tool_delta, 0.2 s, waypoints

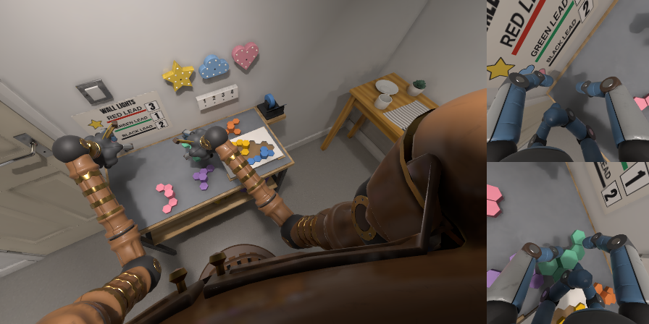R -225 792 529, -47 80 38, 64 1 77, 32, tips 0 -26 180, 52 0 179, 0 25 179, 26 0 113. L -533 723 467, -15 84 52, 96 0 29, 50, tips 0 35 179, 52 0 179, 0 -35 179, 26 0 113. Base. Camera 915, 0 87 50, 100 0 0

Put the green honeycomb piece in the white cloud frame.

R483515488488499515485t500509496i501500501m500488494r500500501 L500500500500500500501i500500500m500500500r500500500 B500500500
